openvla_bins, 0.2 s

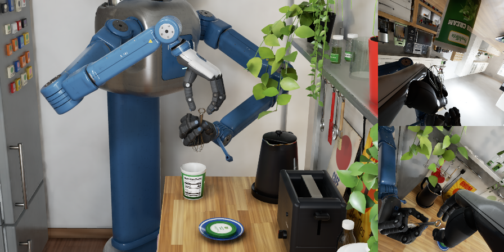R 41 -66 1831, -8 95 30, 100 9 -3, 35, tips 21 38 176, 30 96 178, 5 94 178, -17 95 173, -39 98 155. L 40 1 1888, 14 -32 -94, 95 -23 22, 0, tips 22 -56 176, 33 -74 177, 9 -80 178, -14 -61 79, -31 -59 72. Camera 850, 1 -95 -31

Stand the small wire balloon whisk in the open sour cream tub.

127 138 137 125 127 128 53 128 129 128 128 128 128 128 128 128 128 128 128 128 128 128 128 128 128 128 128 128 0 128 128 128 128 128 128 128 128 128 128 128 128 128 128 128
